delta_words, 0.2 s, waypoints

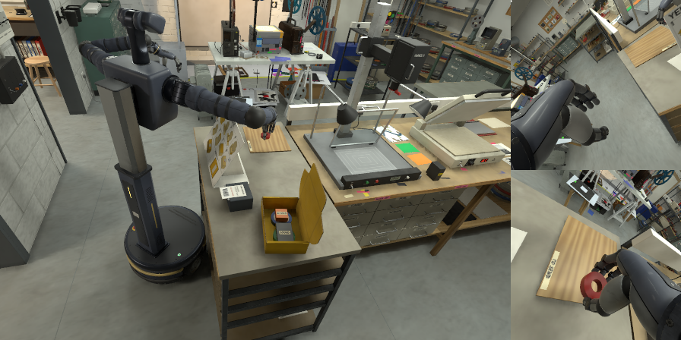R 122 885 1417, 0 100 0, 7 0 100, 46, tips 15 16 124, 22 76 125, 4 78 125, -13 70 122, -27 73 109. L -450 660 1712, 16 99 6, -93 17 -32, 44, tips 15 -17 124, 21 -76 125, 4 -76 125, -13 -76 121, -28 -79 110. Base. Camera 1860, 5 63 77, 100 -8 0

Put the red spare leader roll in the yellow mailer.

R right 9 up 24 near 23 cw 6 close 15t502529493i498484497m500489498r501498499l500500500 L right 0 close 1t500500500i500500500m500499500r500500500l500500500
